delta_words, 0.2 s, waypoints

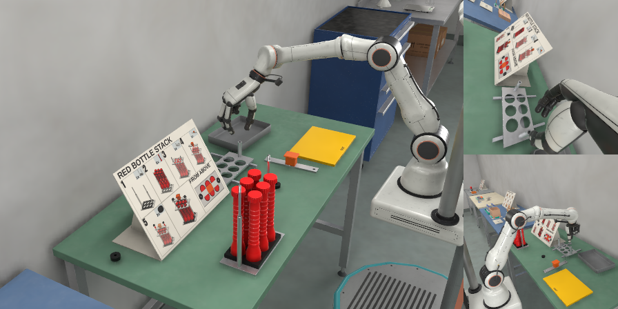R 25 896 1792, 0 100 0, -94 0 -34, 44, tips 21 34 177, 33 99 178, 9 99 178, -14 57 94, -30 56 84. Base. Camera 1052, 0 49 87, 100 0 0

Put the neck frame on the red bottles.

R left 11 up 10 near 20 tipaway 1 cw 13 close 1t500500500i500501500m500500500l500499501 B500500500
